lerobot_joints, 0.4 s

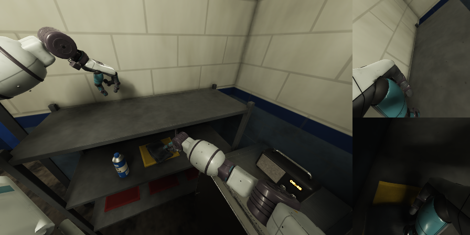R joints 64 0 -80 72 45 -61 132, 656 362 873, -8 80 -59, 60 -43 -67, 15, tips 21 34 153, 23 83 155, 8 54 93. L joints 99 98 -67 113 86 -71 -3, 510 602 1344, 12 24 -96, -96 27 -6, 16, tips 22 -33 153, 23 -84 155, 9 -54 93. Torso joints 562. Head 25 33. Camera 117 38 1563, 76 35 -54, 42 -91 0
{"right_j1.pos": 63.7, "right_j2.pos": 0.1, "right_j3.pos": -79.7, "right_j4.pos": 72.2, "right_j5.pos": 44.7, "right_j6.pos": -60.7, "right_j7.pos": 132.1, "right_grip.pos": 12, "right_thumb_x.pos": 21.2, "right_thumb_y.pos": 33.5, "right_thumb_z.pos": 153.4, "right_index_x.pos": 22.8, "right_index_y.pos": 82.8, "right_index_z.pos": 155.0, "right_middle_x.pos": 8.1, "right_middle_y.pos": 54.4, "right_middle_z.pos": 93.2, "left_j1.pos": 98.9, "left_j2.pos": 97.8, "left_j3.pos": -66.8, "left_j4.pos": 113.4, "left_j5.pos": 86.0, "left_j6.pos": -71.4, "left_j7.pos": -3.5, "left_grip.pos": 13, "left_thumb_x.pos": 21.7, "left_thumb_y.pos": -32.6, "left_thumb_z.pos": 153.4, "left_index_x.pos": 23.2, "left_index_y.pos": -83.5, "left_index_z.pos": 155.0, "left_middle_x.pos": 8.8, "left_middle_y.pos": -53.8, "left_middle_z.pos": 93.0, "t1.pos": 562.4, "pan.pos": 25.0, "tilt.pos": 33.0}

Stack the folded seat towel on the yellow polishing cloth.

{"right_j1.pos": 65.6, "right_j2.pos": -0.1, "right_j3.pos": -82.8, "right_j4.pos": 76.1, "right_j5.pos": 38.1, "right_j6.pos": -64.5, "right_j7.pos": 137.1, "right_grip.pos": 12, "right_thumb_x.pos": 21.2, "right_thumb_y.pos": 33.8, "right_thumb_z.pos": 153.3, "right_index_x.pos": 22.6, "right_index_y.pos": 82.5, "right_index_z.pos": 154.9, "right_middle_x.pos": 8.0, "right_middle_y.pos": 54.6, "right_middle_z.pos": 93.4, "left_j1.pos": 98.9, "left_j2.pos": 97.8, "left_j3.pos": -66.8, "left_j4.pos": 113.4, "left_j5.pos": 85.9, "left_j6.pos": -71.4, "left_j7.pos": -3.4, "left_grip.pos": 13, "left_thumb_x.pos": 21.6, "left_thumb_y.pos": -32.3, "left_thumb_z.pos": 153.2, "left_index_x.pos": 23.2, "left_index_y.pos": -83.8, "left_index_z.pos": 154.6, "left_middle_x.pos": 8.8, "left_middle_y.pos": -54.0, "left_middle_z.pos": 92.6, "t1.pos": 562.2, "pan.pos": 25.0, "tilt.pos": 33.0}
